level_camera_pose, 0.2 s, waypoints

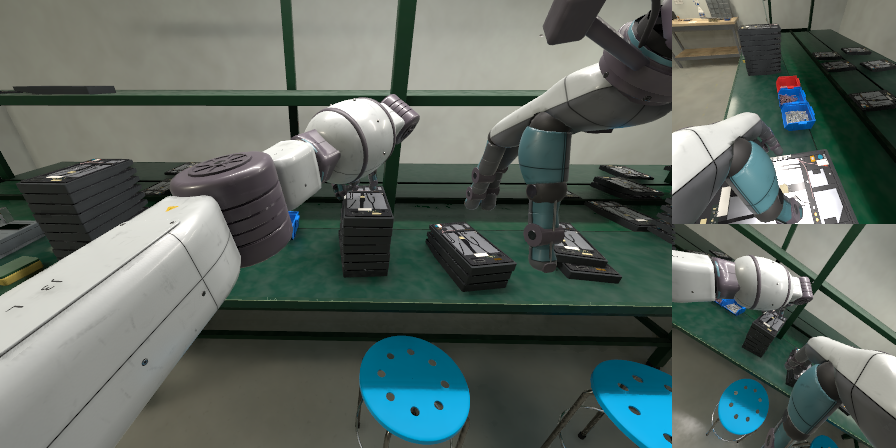R 205 151 294, 0 100 0, 2 0 100, 119, tips 21 -13 152, 30 130 154, 6 130 155. L 60 292 771, 18 87 46, 96 -25 9, 53, tips 21 -8 153, 21 -108 155, 9 -54 93. Camera 506, 0 47 88, 100 0 0
R551538324500600500502500600119t500500500i500500500m500500500 L515573443518587546596475509053t500500500i500500500m500500500

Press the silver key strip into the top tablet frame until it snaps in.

L515573443518587546596475509054i500501500
